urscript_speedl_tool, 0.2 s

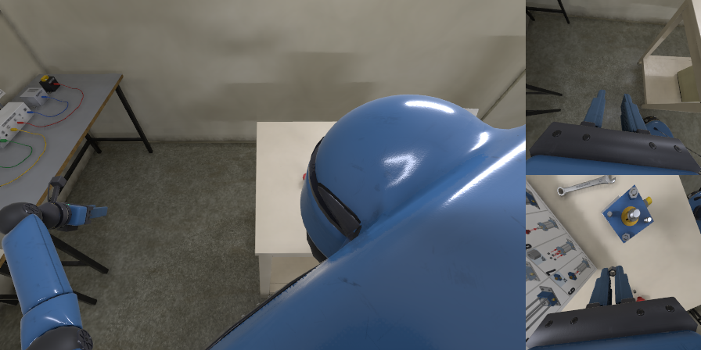R 473 672 599, 0 100 0, -45 0 -89, 12. L -522 669 380, 9 82 56, 99 0 -16, 30. Base. Head -48 52. Camera 876, 0 79 62, 100 0 0

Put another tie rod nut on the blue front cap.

speedl(in_tool([0.031, 0.003, 0.000, 0.00, 0.00, 0.04]), a=5) # right
rq_move(255) # right
speedl(in_tool([0.000, 0.000, 0.000, 0.00, 0.00, 0.00]), a=5) # left
rq_move(173) # left
set_base([0.000, 0.000, 0.00])
set_head([0.00, 0.00])
